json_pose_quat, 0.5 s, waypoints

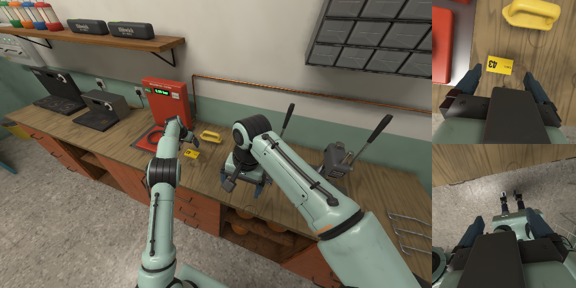R 292 56 313, 0 0 -100, 0 -100 0, 94. L 575 420 122, 42 0 -91, -1 -100 0, 94. Camera 31 31 746, 66 27 -70, 38 -93 0
{"right": {"position": [0.292, 0.056, 0.313], "rotation": [0.000, 1.000, 0.000, 0.001], "gripper": 0.094}, "left": {"position": [0.575, 0.420, 0.122], "rotation": [0.001, 0.976, -0.003, 0.216], "gripper": 0.094}}

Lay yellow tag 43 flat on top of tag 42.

{"left": {"position": [0.573, 0.420, 0.128], "rotation": [0.001, 0.977, -0.003, 0.215]}}
